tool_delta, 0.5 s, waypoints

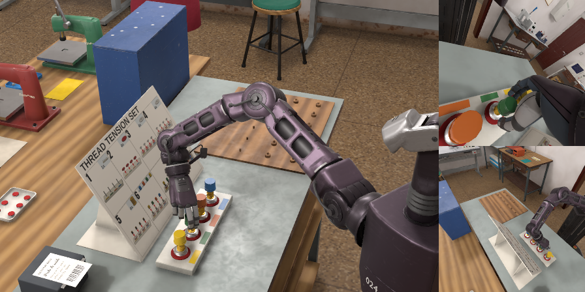R -92 1047 1205, 0 100 1, 27 0 -96, 45, tips 13 11 104, 20 68 106, 5 68 105, -8 33 55, -18 33 50. Base. Camera 1127, -1 57 82, 100 2 0

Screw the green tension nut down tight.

R501501499500500500465t500513500i500485500m500485500l500500500 B500500500
